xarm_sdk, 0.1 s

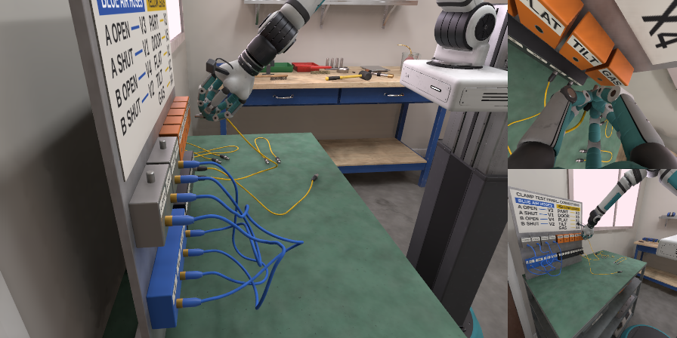R 761 196 282, 67 -11 -74, -14 -99 2, 5, tips 0 -10 144, 10 -4 144, 4 6 143, -5 14 146, -12 -9 146. Base. Camera 638 1001 520, 1 -90 -45, -100 -1 1
arm.set_servo_cartesian([760.8, 196.3, 281.7, 178.6, -42.5, -6.9])
arm.set_gripper_position(28)
arm.move_thumb(0.0, -9.6, 144.4)
arm.move_index(10.2, -3.7, 144.3)
arm.move_middle(4.0, 6.0, 142.9)
arm.move_ring(-4.6, 14.3, 146.2)
arm.move_little(-11.9, -8.5, 146.0)
base.move(0.0, 0.0, 0.0)

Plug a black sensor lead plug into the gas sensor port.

arm.set_servo_cartesian([770.0, 198.8, 282.9, 178.7, -43.0, -5.8])
arm.set_gripper_position(0)
arm.move_thumb(0.0, -2.1, 139.9)
arm.move_index(-1.8, 0.3, 136.8)
arm.move_middle(-1.5, -2.5, 136.9)
arm.move_ring(1.8, -2.1, 136.3)
arm.move_little(3.6, 1.5, 136.0)
base.move(0.2, 0.1, 0.0)
